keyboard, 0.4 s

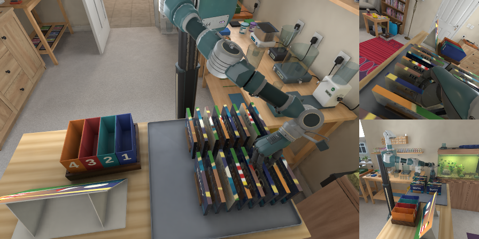R 311 620 315, 3 97 -25, -99 -1 -14, 12, tips 15 33 125, 24 59 126, 6 60 126, -10 40 66, -21 39 59. Base. Camera 757, 1 76 65, 100 -1 0

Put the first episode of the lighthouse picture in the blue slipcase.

> r6 x12 thumb 2 14 -7 index -1 -9 -4 middle -1 -10 -5 ring 0 0 -3 little 0 0 -3
